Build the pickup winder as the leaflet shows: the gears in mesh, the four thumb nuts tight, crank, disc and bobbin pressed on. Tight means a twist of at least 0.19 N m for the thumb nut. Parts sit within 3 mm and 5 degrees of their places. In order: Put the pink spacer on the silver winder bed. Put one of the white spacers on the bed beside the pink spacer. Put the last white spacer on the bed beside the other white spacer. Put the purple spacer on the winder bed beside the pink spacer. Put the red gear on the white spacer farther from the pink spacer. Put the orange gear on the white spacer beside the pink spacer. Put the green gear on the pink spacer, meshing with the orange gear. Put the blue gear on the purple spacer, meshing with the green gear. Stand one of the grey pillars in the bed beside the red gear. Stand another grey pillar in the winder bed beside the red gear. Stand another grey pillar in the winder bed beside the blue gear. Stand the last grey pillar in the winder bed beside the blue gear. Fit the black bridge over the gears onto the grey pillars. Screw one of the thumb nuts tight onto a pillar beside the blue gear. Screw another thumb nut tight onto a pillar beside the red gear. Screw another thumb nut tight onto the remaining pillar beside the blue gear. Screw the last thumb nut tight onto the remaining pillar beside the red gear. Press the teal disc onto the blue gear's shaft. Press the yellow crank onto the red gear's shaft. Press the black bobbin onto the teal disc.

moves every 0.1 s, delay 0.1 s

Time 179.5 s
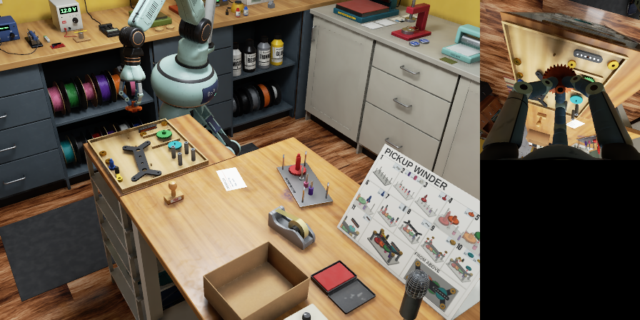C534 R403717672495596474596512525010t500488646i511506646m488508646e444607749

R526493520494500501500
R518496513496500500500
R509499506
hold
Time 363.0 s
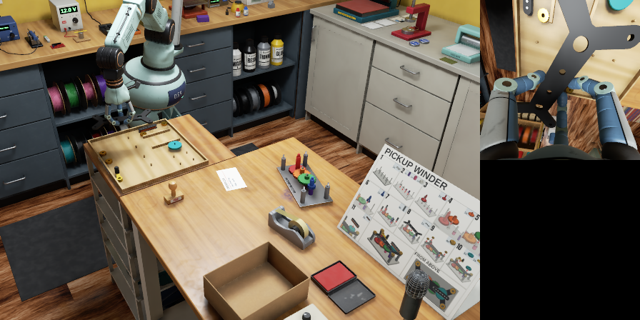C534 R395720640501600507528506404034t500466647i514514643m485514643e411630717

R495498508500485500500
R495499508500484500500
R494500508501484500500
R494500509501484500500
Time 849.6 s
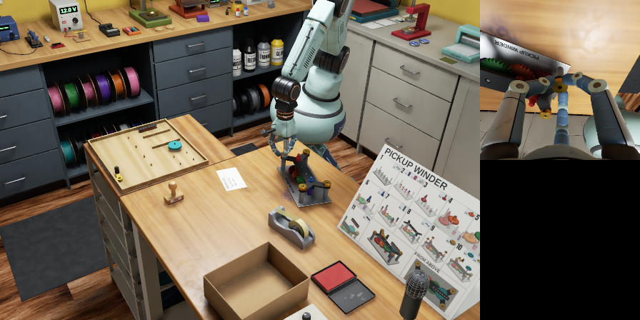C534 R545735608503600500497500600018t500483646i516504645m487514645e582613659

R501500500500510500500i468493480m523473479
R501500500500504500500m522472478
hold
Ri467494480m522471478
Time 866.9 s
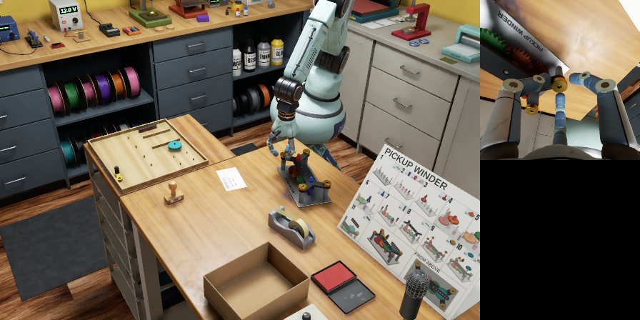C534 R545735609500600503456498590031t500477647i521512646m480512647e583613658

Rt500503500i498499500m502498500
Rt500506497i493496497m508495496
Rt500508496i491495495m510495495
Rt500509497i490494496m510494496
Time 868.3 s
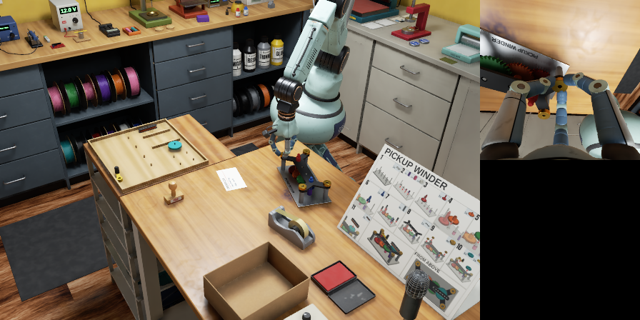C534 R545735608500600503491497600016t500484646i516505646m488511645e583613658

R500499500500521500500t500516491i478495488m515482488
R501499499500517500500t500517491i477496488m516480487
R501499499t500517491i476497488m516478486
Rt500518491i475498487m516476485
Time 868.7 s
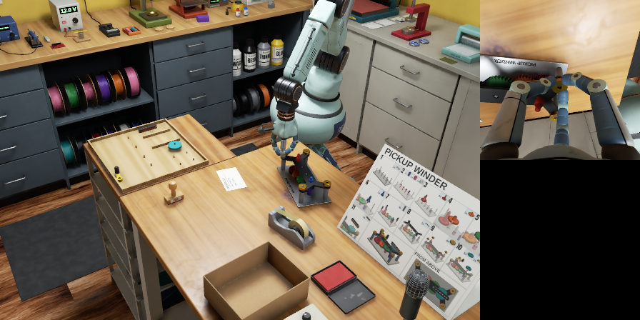C534 R545735608500600503518497598015t500485646i515502645m490513645e583613658

Rt500518490i473498486m516474484
Rt500519490i472498485m517473483
Rt500520489i471498484m517472482
Rt501520488i470499483m518471480
Rt501521488m518470480
hold
Rt501521488i470500483m517469480
hold
Rt501521488i470502484m517468480
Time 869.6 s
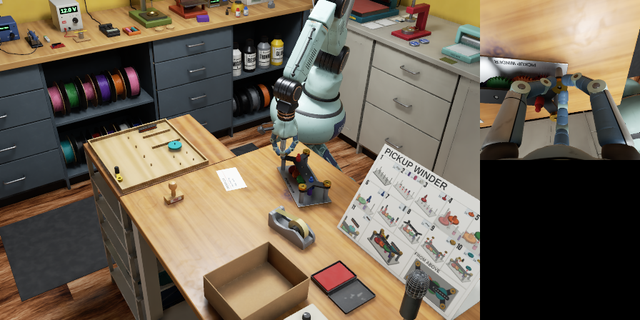C534 R545735608500600503518497598014t500486646i514503645m489513645e583613658

Rt501521488m517468480
Rt501521488i470502484m517467480
R502499499500501500500t501521488i470502484m517467479
Rt501520488i471503484
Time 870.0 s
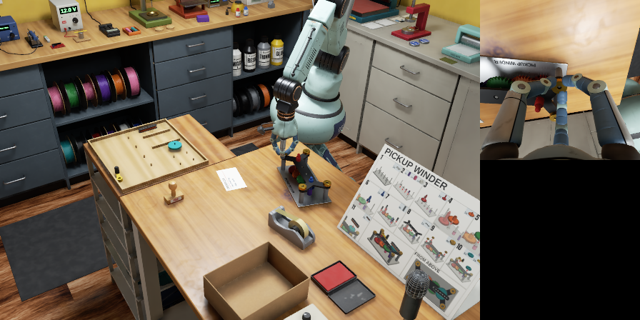C534 R544735609500600503518497598014t500486646i513505645m487512646e583613658

hold
Rt501511495i485499493m514486491
Rt500501500i501498500m502501500
Rt500498500i503499500m500502500
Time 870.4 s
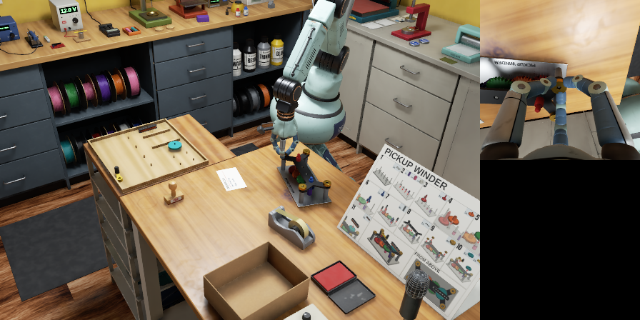C534 R544735609500600503518497598016t500485646i513507645m486512647e583613658

Rt500496500i503501500m497501500
Rt500492500i505504500m492501500
Rt500491500i506506500m491500500
Rt500494500i506506500m494500500
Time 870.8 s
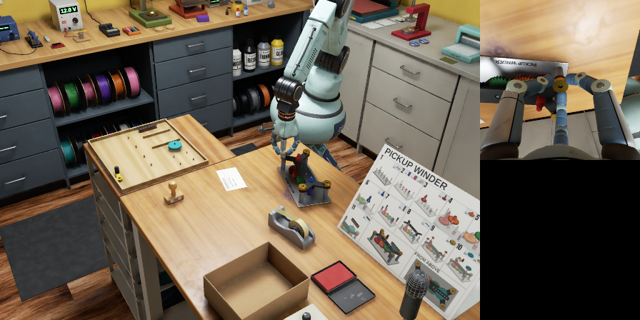C534 R545735608500600503519497598030t500477646i520510646m480514647e583613658

Ri503503501
Ri500501501m500499500
hold
Ri499500500
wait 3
R500500500500496500500
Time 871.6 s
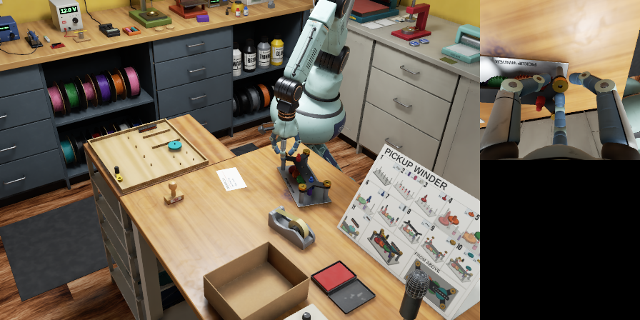C534 R545735608500600503519497598035t500475646i522513647m478513647e583613658

R500500500500492500500
R500500500500487500500
R500501501500483500500
R500501501500481500500
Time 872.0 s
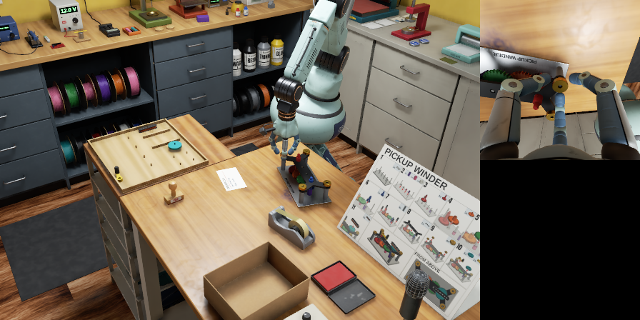C534 R545735608500600503504497600035t500475646i522513647m478513647e583613658

R500500500500481500500
R500499500500481500500
R500500500500481500500
R500500500500481500500
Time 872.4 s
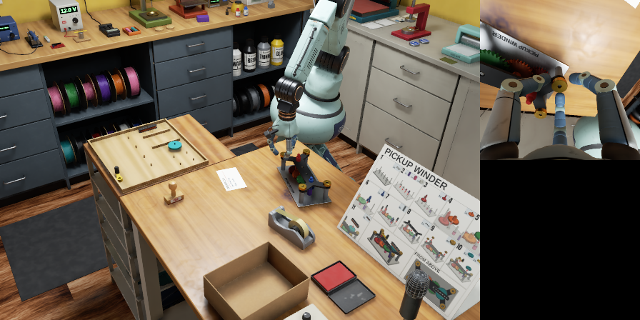C534 R545735608499600503472497596035t500475646i522513647m478513647e583613658

R500500500500482500500
R500500500500489500500
hold
hold
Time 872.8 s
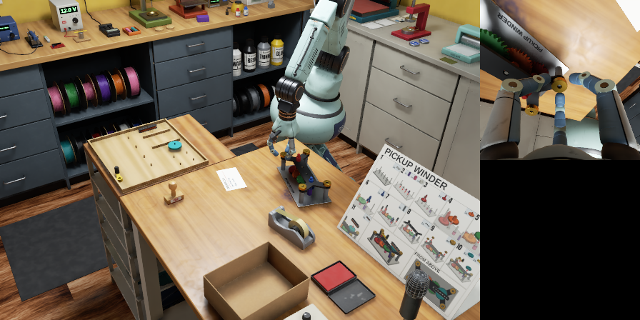C534 R545735608498600502456497590035t500475646i522513647m478513647e584613658

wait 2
Rt500511501i490494500m510494500
hold
Rt500502499i496497498m504497498
Rt500512494i485491492m516491492
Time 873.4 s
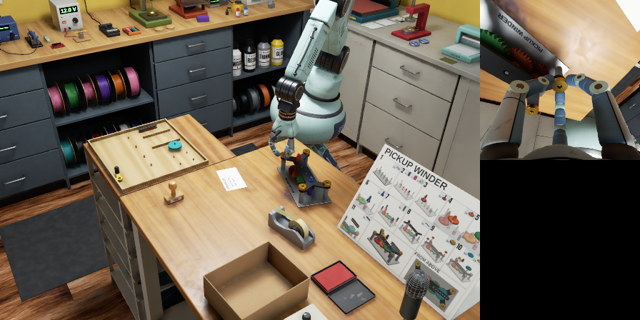C534 R545735608498600502456497590019t500482647i515508647m485509647e584613658

Rt500519489i476487484m524486484
Rt500524487i471484480m529483479
Rt500523487i471484479m529483478
Rm529482478
Ri472485479
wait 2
R501499500500508500500
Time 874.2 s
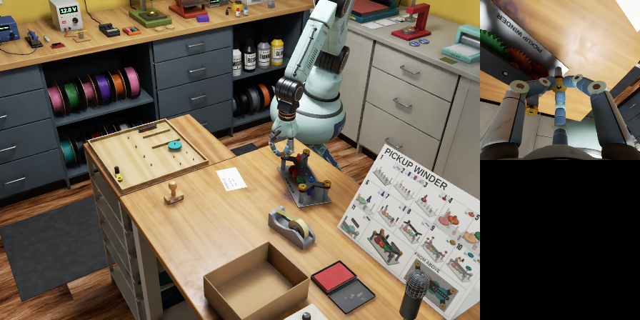C534 R545735608498600502456497590015t500484645i513506645m486508646e584613658

R501499501499516501500
R501499501499520501500i471487479m529481477
R501499500500521500500t500520488i473490482m525481480
R500499500500520500500t500517491i475494486m519482485
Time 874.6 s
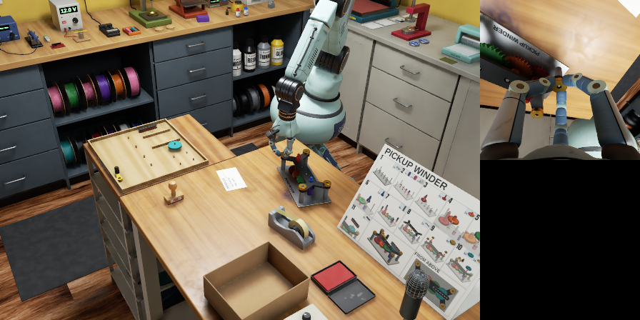C534 R545735609498600502474498597014t500484645i514504645m489510645e584613659

R500500500500520501500t500519490i472494484m521479483
R500500500500520501500t500521488i469494481m523476479
R500499500500519500500t500522487i467494479m523473478
R500499500500512500500i467494479m521472478
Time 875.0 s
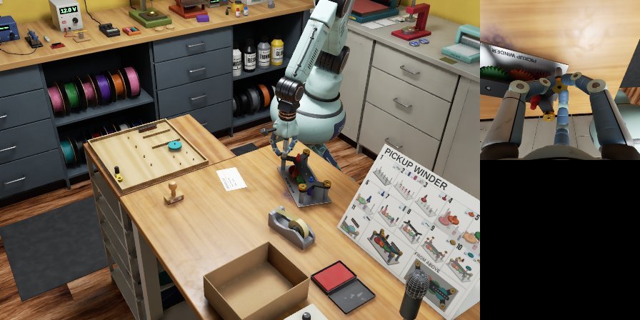C534 R545735609498600502508498600014t500485645i514502645m491513645e583613658

R502499500500505500500i469495480m521470477
Ri470497481m520470477
hold
Ri470498482m520468477
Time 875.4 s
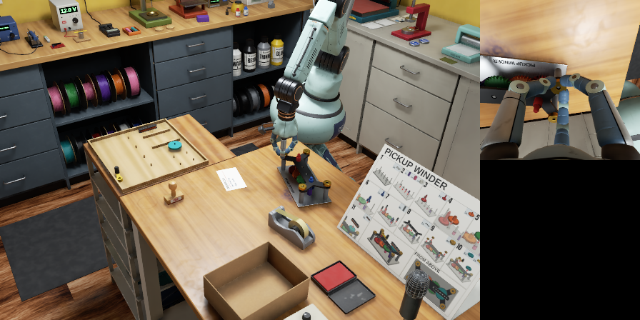C534 R544735609498600502515498599013t500485645i512503644m491513645e583613658

hold
Rt501523487i470499482m519467477
hold
Rt501523486i470500482m518465476
Rt501523486i471501483
hold
Rt501523487m518464476
Rt501523486
hold
Rt501523486i472499483
Rt501518491i479496488m517472482
Rt500506497i493499497m507492496
Rt500499500i501500500m499500500
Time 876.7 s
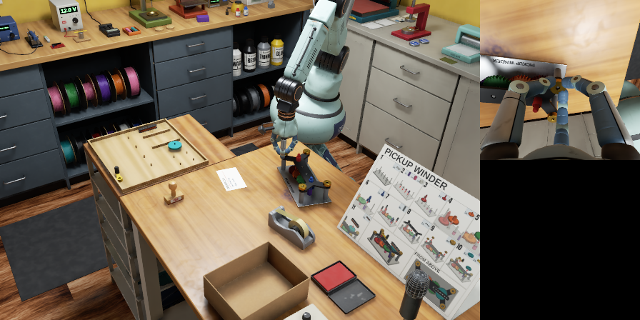C534 R544735609498600502515498599014t500484646i511505645m490513646e583613658

Rt500497500i502502500m497501500
Rt500495500i502503500m495501500
Rt500491500i507507500m490501500
Rt500493500i508508500m489501500
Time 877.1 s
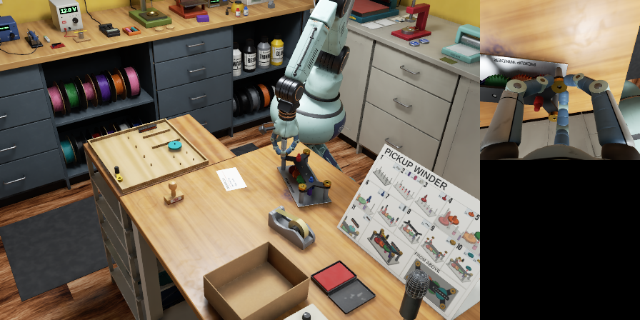C534 R545735609498600502515498599023t500479646i516507646m486515646e584613658

Rt500497501i507506501m492498501
Ri503502501m497498501
hold
hold
Rm500499500
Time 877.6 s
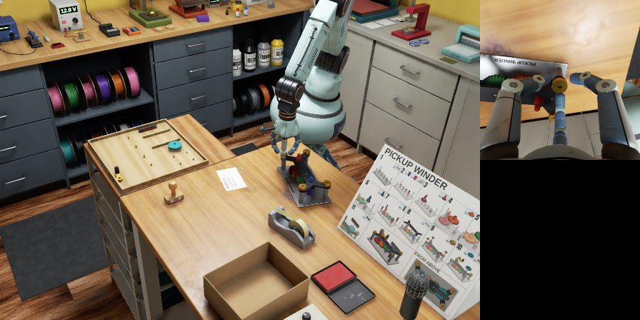C534 R545735609499600502515498599035t500475647i522513646m478513647e584613658

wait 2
R500493500t500496500i503501500m497501500
R500485500t500494500i505502500m495503500
R500481500t500494500i505503500
R499482500500499500500t500496500i504502500m496502500
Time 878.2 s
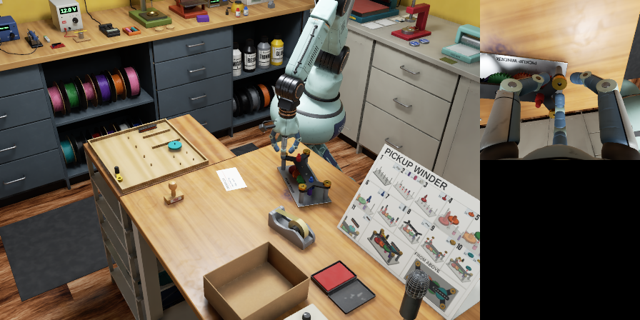C534 R545731609499600502515498599043t500470647i525514646m475514647e585611661

R491488502500492500500
R482494505500485500500m498501500
R478498508500483500500t500499500
R478499509500482500500i501501500
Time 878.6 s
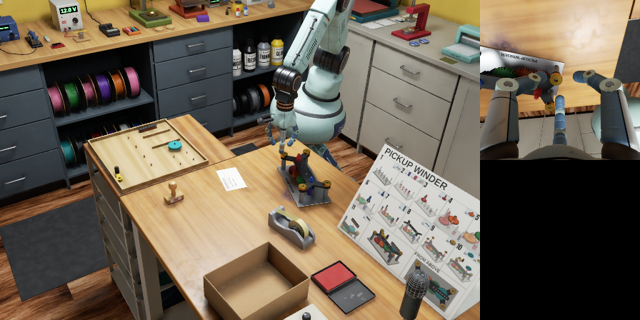C534 R541726610498600502504498600049t500468647i528516647m472516647e584610663

R480499508500482500500
R480498507500482500500t500499500i501501500
R479497507500482500500
R478497507500482500500t500499500m499501500
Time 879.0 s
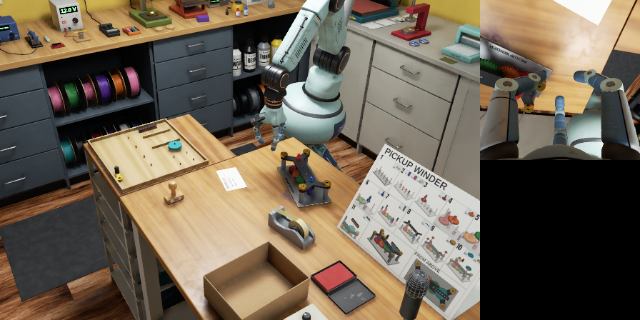C534 R532726613498600501477498597051t500467647i529517647m471516647e579610664

R479498507501482500500i501500500
R480497507500483500500t500499500
R480497507500483500500
R480498508500482500500t500499500i501501500m499501500
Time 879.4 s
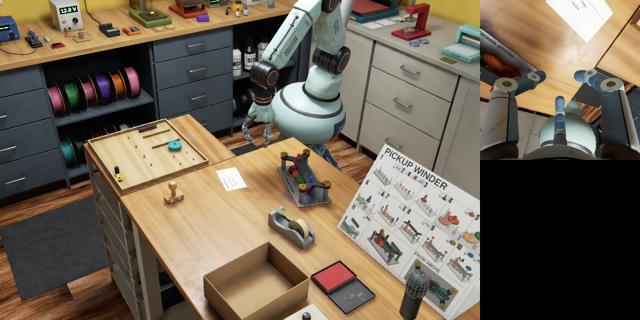C534 R522724616498600501449499586053t500466647i530517647m470517647e573611665

R479499508500482500500
R479498508500483500500t500499500i501501500
R479497508500482500500
R478497508500482500500t500499500m499500500
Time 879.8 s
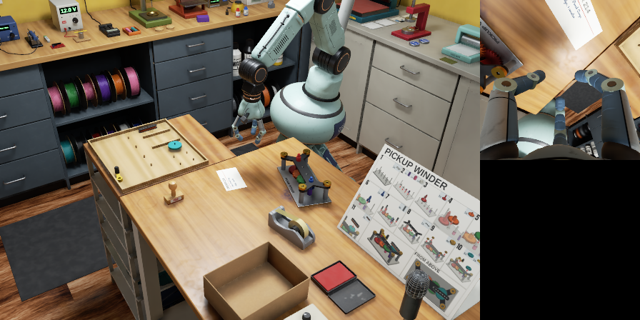C534 R514723619499600500431499572055t500465647i531518647m470518647e570612666

R478498508500482500500
R478498507500482500500t500499500i501501500
R480499507500482500500
R480499507500483501500t500499500i501501500m499501500
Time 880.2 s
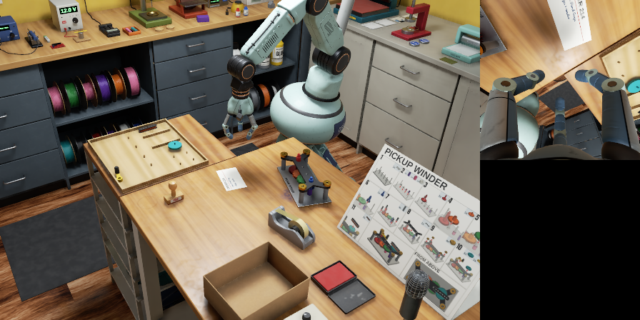C534 R504722623499600500413499550056t500464647i531518647m469518647e564614667

R479500508500483501500
R477503509500483500500
R477505509500483500500
R477506508500483500500t500499500i501500500m499500500
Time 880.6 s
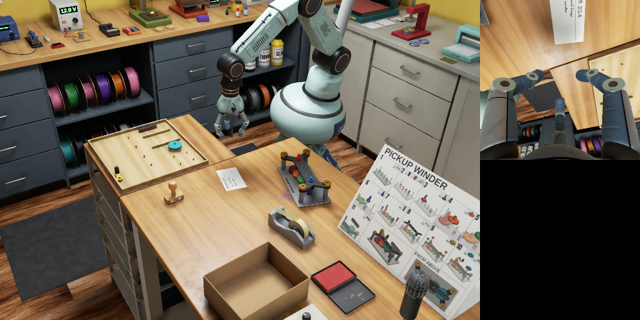C534 R495723626499600500403499526058t500463647i532519647m468519647e558616668

R477506508500483500500
R477506508500483500500
R477505508500483501500
R477505508500483501500t500499500i501501500m499501500
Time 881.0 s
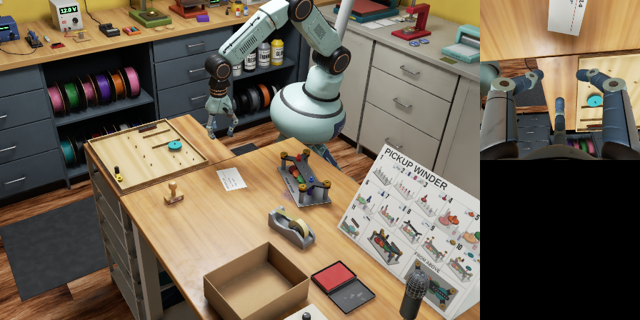C534 R484725630499600499400499497059t500462647i533519647m467519647e549621669

R477505509500483501500
R476505509500483500500
R477505510500483500500
R477504510500484500500t500499500i501500500
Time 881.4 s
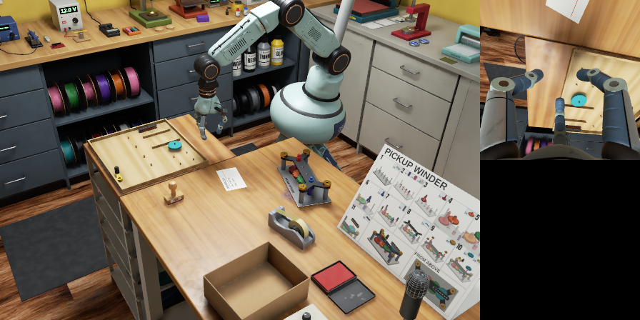C534 R473728633499600499404499471061t500461647i533519647m467519647e542626670

R477504509500484501500
R477506508500483501500m499501500
R477506507500483500500
R477505507500483500500
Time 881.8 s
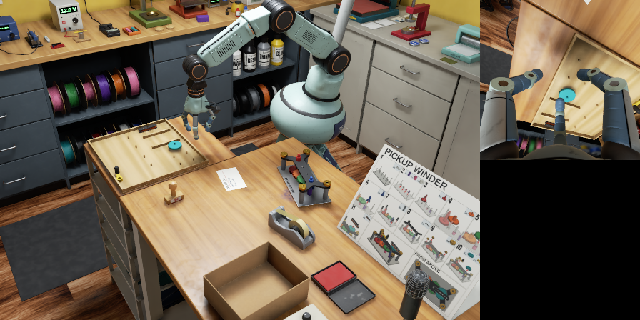C534 R465729637499600499413499451062t500461647i534519647m466519647e537631672

R476504508500483501500
R476504509500484501500t500499500i501501500
R475506509500483500500
R476508508500483500500
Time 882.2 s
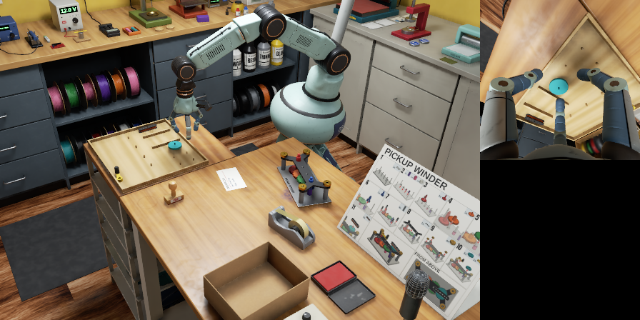C534 R454731640499600499428499431063t500460647i534520647m466520647e530638673

R481513506500486501500
R486519506500488501500
R489521505500488500500
R489519505500489500500
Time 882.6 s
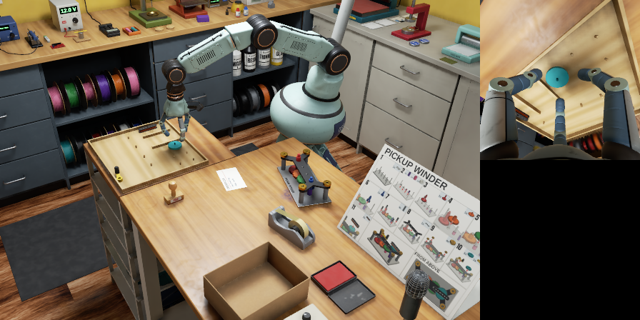C534 R446737643500600499445499416064t500460647i535520647m466520647e523648675

R493511503500494500500
hold
hold
hold
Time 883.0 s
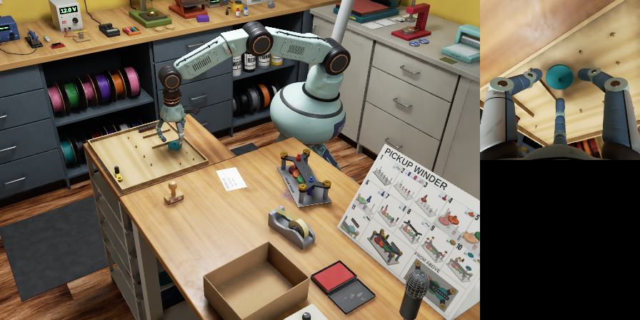C534 R443742644500600499454499411064t500460647i535520647m466520647e520654676

hold
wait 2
R500502500
R500505499
R500509499
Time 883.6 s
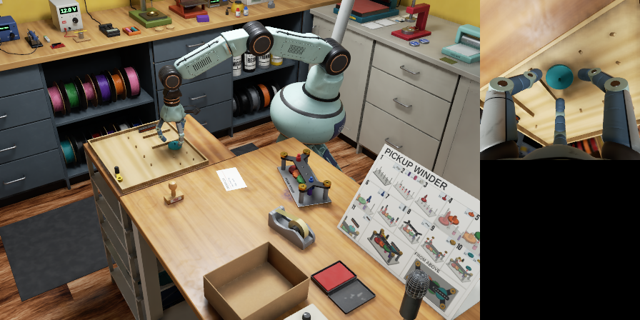C534 R443742644500600499454499411064t500460647i535520647m466520647e520654675

R499512500
R499513500
R500512500
R501508500
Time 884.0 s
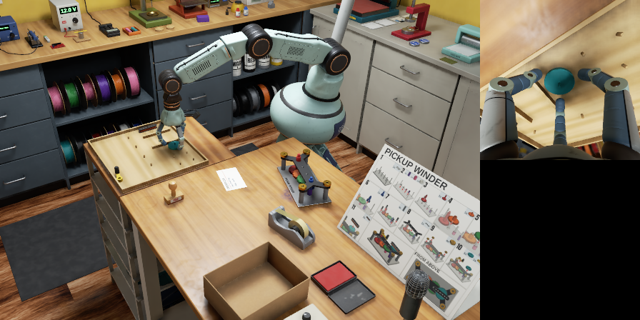C534 R443748644500600499454499411064t500460647i535520647m466520647e519657675

hold
R500500500
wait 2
Rt500506500i491495500m505497500
hold
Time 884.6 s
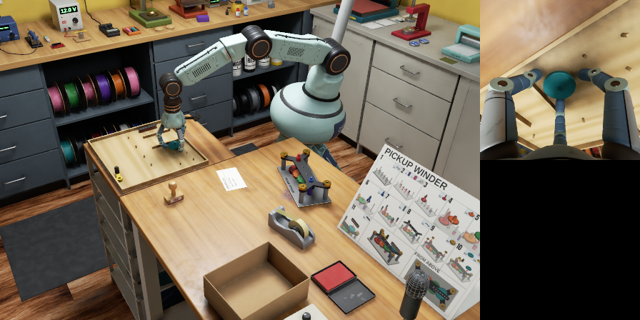C534 R443749644500600499454499411064t500460647i535520647m466520647e519657675

Rt500506500i495497500m505497500
Rt500506500i497498500m505497500
Rt500504499i496498499m505497498
Rt500508497i489494496m511493496
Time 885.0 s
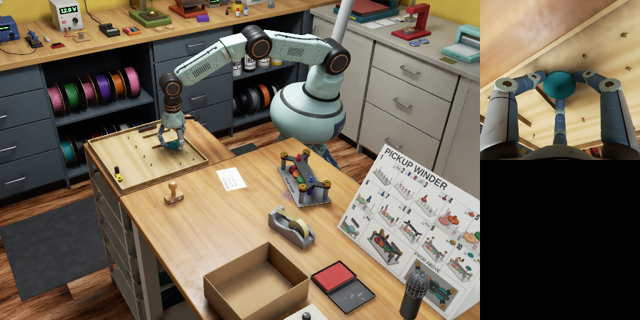C534 R443749644500600499454499411050t500467647i528516647m471517647e519657675

Rt500512495i483490493m517490493
Rt500513495
Rt500512496
hold
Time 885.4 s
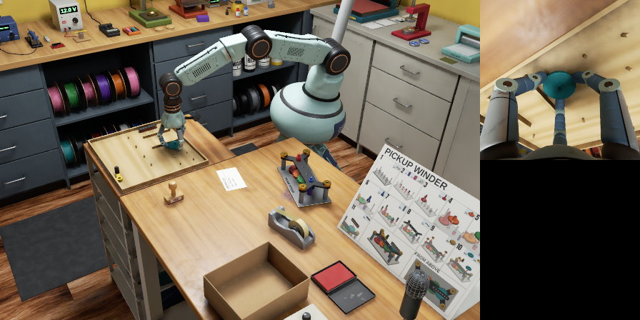C534 R443749644500600499454499411047t500468646i526515646m472516646e519657675

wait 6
R500497500
R500494500
R500490500
R500488500
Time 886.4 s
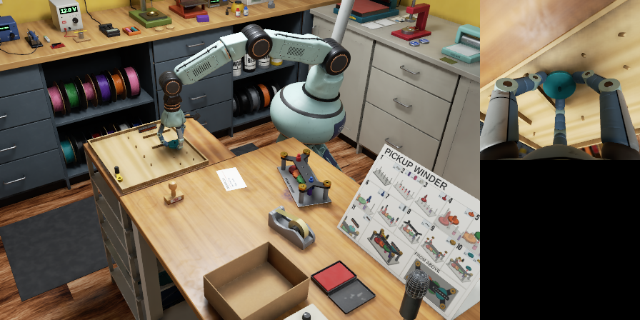C534 R443746644500600499454499411047t500468646i526515646m472516646e519656675

R500486500
R502485498
R514481491500501500500
R528476483500502500500
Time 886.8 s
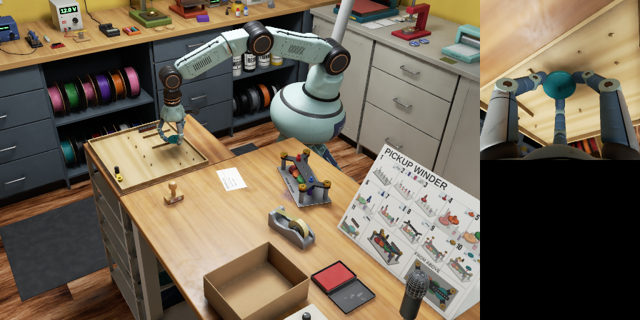C534 R445740643500600499454499411047t500468646i526515646m472516646e522651675

R535471479500502500500
R535471479500502500500
R534473479500502500500
R534475478500502499500
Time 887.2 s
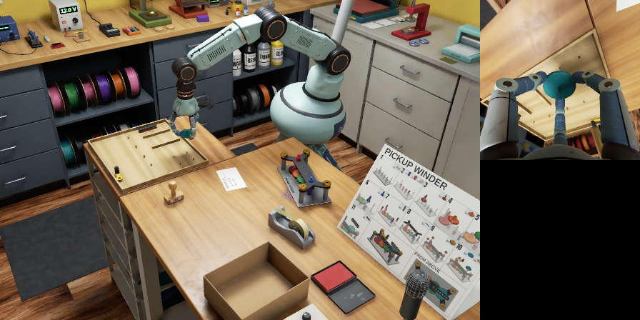C534 R458729635499600498451498413047t500468646i526515646m472516646e531638672

R537484477500503499500
R539494475500503499500
R541499474500503499500
R542500474
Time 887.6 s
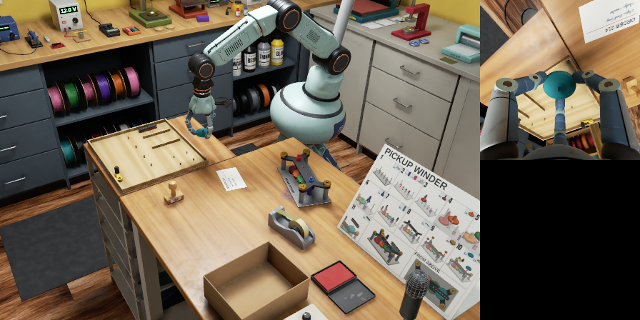C534 R477724623500600498447498415047t500468646i526515646m472516646e545627666

R542500474500502500500
R543500474500503500500
R543499475500503499500
R544498475500503499500
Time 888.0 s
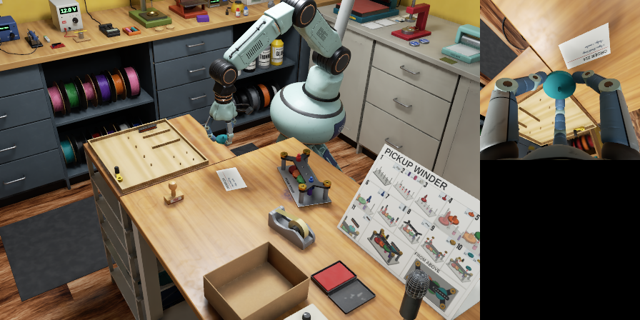C534 R496724612499600499444498417047t500468646i526515646m472516646e557622662

R544498474500503500500
R543499474500503500500
R542499473500502499500
R542499472500502499500
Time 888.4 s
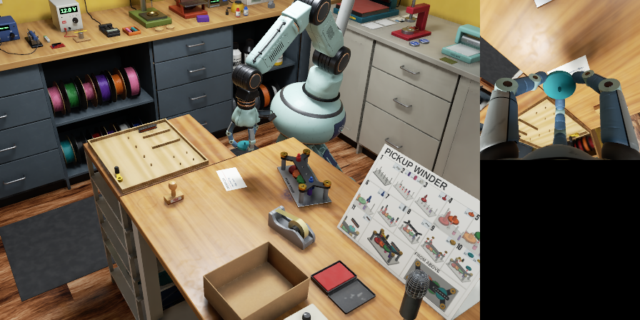C534 R515723601499600499440499420047t500468646i526515646m472516646e568619657

R542498472500503499500
R542497474500503500500
R543497474499503500500
R542498474499503499500
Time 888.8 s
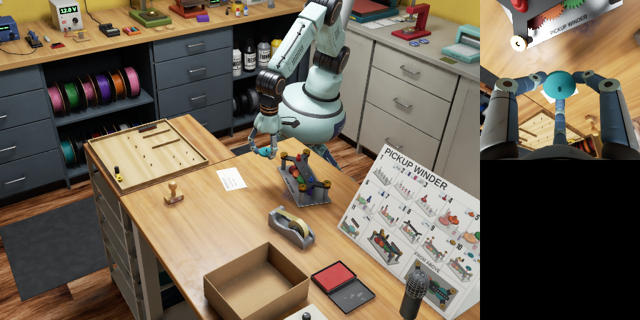C534 R533722590499600499437498422047t500468646i526515646m472516646e578618654

R542500474500502499500
R542501473500502500500
R543500474500503500500
R542499476500503499500
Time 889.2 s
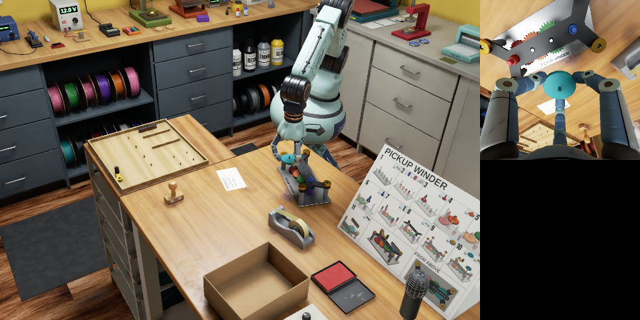C534 R549722580499600499434498425047t500468646i526515646m472516646e584620650

R532504482499502499500
R521509489499502499500
R516511493500502500500
R515511493500502500500
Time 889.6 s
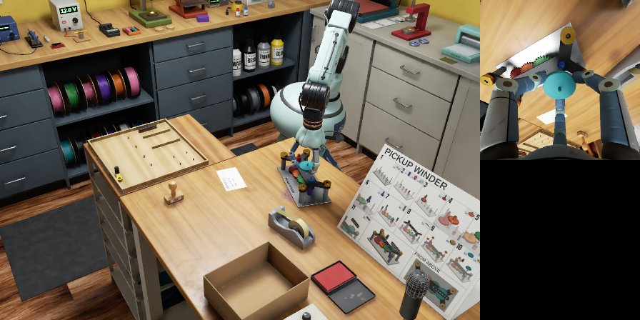C534 R563725573499600499431499427047t500468646i526515646m472516646e591623646

R510507495
Ri483491493
hold
hold
